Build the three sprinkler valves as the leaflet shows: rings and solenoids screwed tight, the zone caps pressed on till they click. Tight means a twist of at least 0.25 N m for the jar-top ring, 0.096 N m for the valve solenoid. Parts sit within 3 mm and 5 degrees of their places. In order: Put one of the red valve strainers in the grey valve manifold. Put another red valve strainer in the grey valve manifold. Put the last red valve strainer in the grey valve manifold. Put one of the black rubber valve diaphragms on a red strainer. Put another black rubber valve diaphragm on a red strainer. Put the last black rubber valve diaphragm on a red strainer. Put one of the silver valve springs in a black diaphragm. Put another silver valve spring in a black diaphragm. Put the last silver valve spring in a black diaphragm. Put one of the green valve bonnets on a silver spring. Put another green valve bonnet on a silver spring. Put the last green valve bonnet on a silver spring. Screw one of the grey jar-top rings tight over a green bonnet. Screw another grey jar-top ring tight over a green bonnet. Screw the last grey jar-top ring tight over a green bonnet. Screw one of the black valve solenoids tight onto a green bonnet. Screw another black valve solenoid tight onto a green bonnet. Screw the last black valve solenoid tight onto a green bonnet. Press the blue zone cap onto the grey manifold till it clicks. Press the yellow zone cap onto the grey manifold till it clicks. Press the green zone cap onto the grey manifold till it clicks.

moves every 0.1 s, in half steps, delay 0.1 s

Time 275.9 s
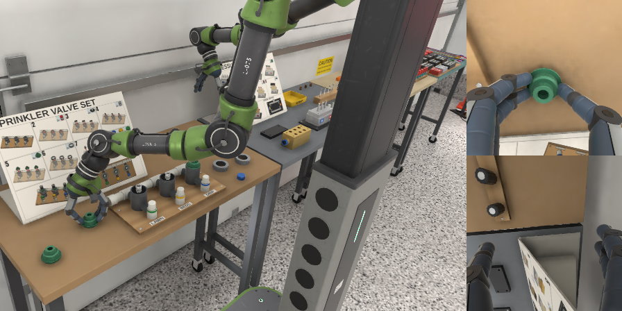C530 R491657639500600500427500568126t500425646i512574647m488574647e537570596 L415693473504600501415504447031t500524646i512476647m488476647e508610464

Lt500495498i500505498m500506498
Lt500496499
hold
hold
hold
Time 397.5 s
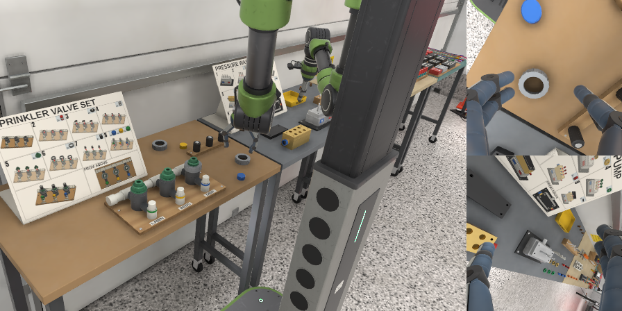C530 R582635644492571570492430571126t500425646i512574647m488574647e594610536 L525681576499600499401500514077t500548645i512454647m488454647e525606491

L525532521
L518526517
L511518509
hold
L503502499
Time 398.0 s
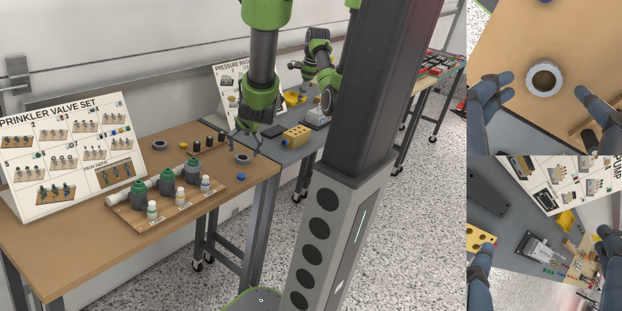C530 R582635644492571570492430571126t500425646i512574647m488574647e594610536 L529686579500600499401500514077t500548645i512454647m488454647e527603497

hold
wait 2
L500506500
L499516502
L496524502
L496530502500498500500
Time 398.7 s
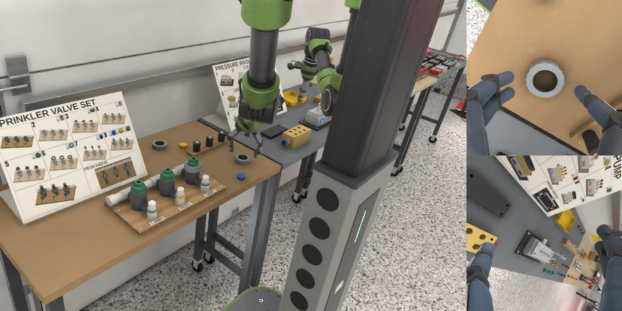C530 R582635644492571570492430571126t500425646i512574647m488574647e594610536 L529687580500600500401500515077t500548645i512454647m488454647e527603498

L497530501
L498526499
L498520499
L498514499
hold
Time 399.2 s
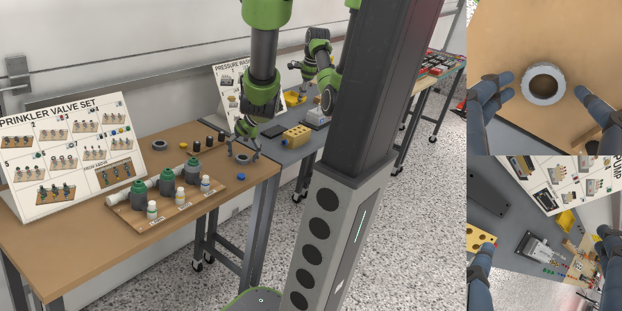C530 R582635644492571570492430571126t500425646i512574647m488574647e594610536 L528693581500600499401500514077t500548645i512454647m488454647e528601502

hold
L499500497
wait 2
Lt500491500i500508500m500508500
L503498495t500488500i500512500m500512500
Lt500488500i500512500m500512500
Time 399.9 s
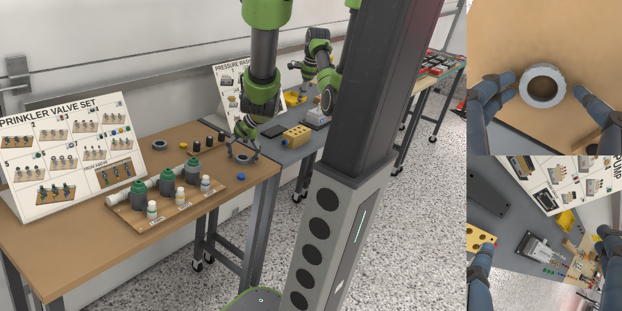C530 R582635644492571570492430571126t500425646i512574647m488574647e594610536 L528694581500600500401500514064t500541645i512460647m488460647e528601502

Lt500488500i500512500m500512500
Lt500488500i500512500m500512500
Lt500499500i500501500m500501500
L499500497t500495499i500504499m500503499
Lt500489497i500508498m500507498
L499492497t500485496i500511497m500510497
L499480497m500510498
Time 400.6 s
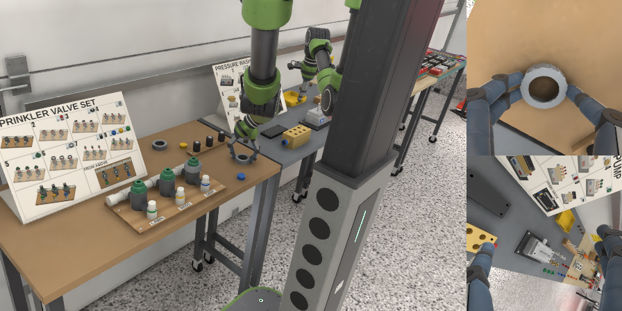C530 R582635644492571570492430571126t500425646i512574647m488574647e594610536 L529694580500600500401500514050t500534645i512466647m488467647e528601502

L496464495i500512497m500511498
L490450490500498500500i500513498
L476444477500492500500
L463448460500486500500
L452454447500480500500
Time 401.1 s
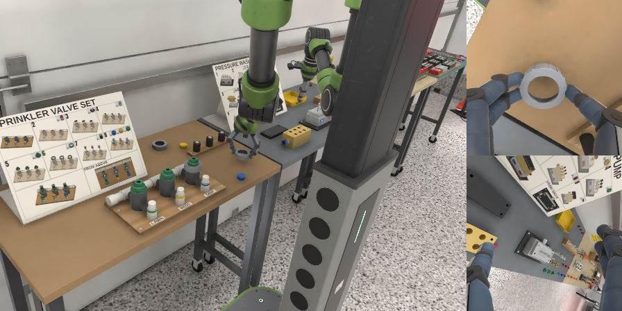C530 R582635644492571570492430571126t500425646i512574647m488574647e594610536 L527687579500600500401500513050t500533645i512466647m488467646e527603497

L444458440500478500500
L444458438500478500500
L443460439500478500500
L443460439499478502500
L442460441499476502500
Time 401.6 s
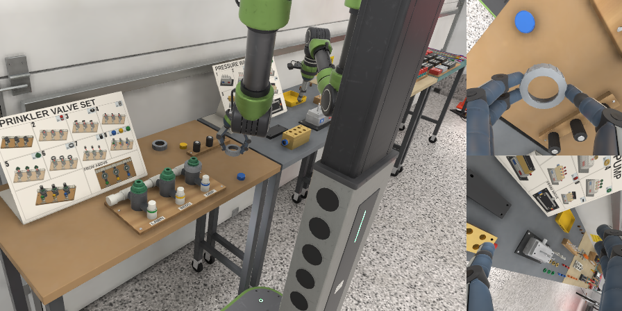C530 R582635644492571570492430571126t500425646i512574647m488574647e594610536 L516678568500600500400500498050t500533645i512466647m488467646e522608484

L441458438499476502500
L443456439500476500500
L442458437500476500500
L443460435500476500500
L440468431499474502500
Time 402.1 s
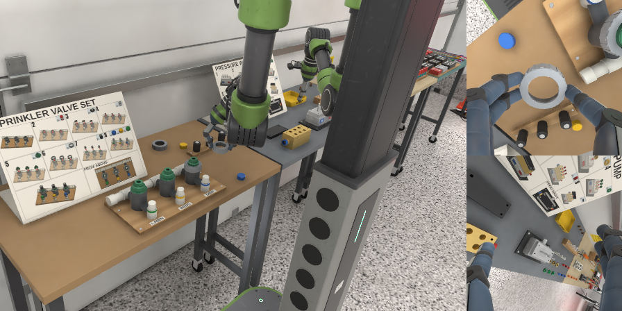C530 R582635644492571570492430571126t500425646i512574647m488574647e594610536 L504670557500600500402500481050t500533645i512466647m488467646e519610473

L439478430499470502500
L437488429499466502500
L437494429500462500500
L436498431500462500500
L435498433499462502500
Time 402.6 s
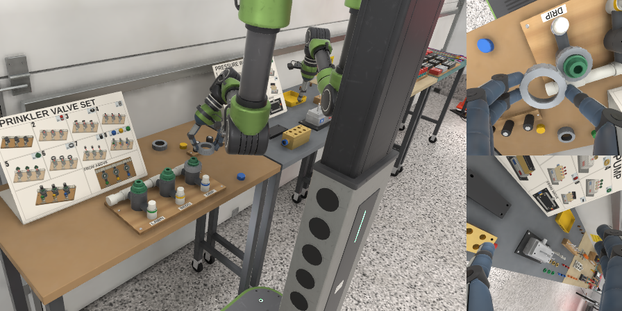C530 R582635644492571570492429571126t500425646i512574647m488574647e594610536 L492665543500600500408500461049t500533645i512466647m488467646e518610464

L436498431499462502500
L436498431499462502500
L437498429499462502500
L437498429499462502500
L436498431499462502500
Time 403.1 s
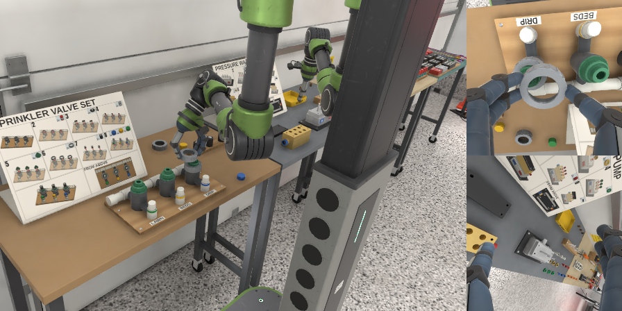C530 R582635644492571570492429570126t500425646i512574647m488574647e594610536 L477665528500600500424500435049t500533645i512466647m488467646e520610458

L439500433500462500500
L447508440500464500500
L461518452499466502500
L477528468499468502500
L489532482499472502500
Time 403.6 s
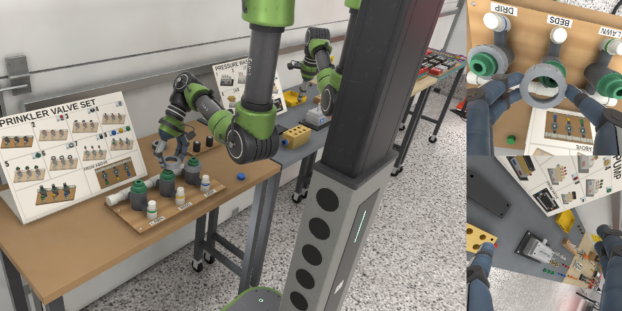C530 R582635644492571570492429570126t500425646i512574647m488574647e594610536 L466666517500600500441500419049t500533645i512466647m488467646e522610457

L496532491499476502500
L500528496499482502500
L501520498500488500500
hold
hold
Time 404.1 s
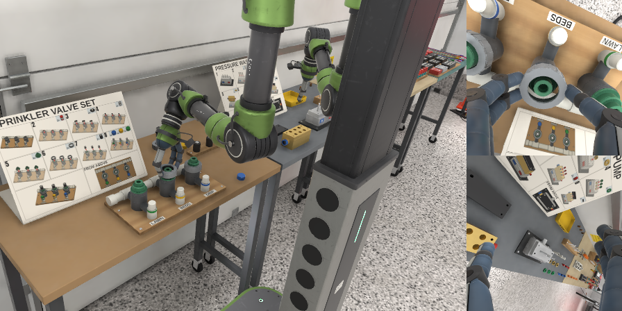C530 R582635644492571570492429571126t500425646i512574647m488574647e594610536 L465673515500600500455499411049t500533645i512466647m488467646e521610459

hold
hold
L501502498500496500500
L501504498500494500500
L501506498500492500500
L501506498500492500500
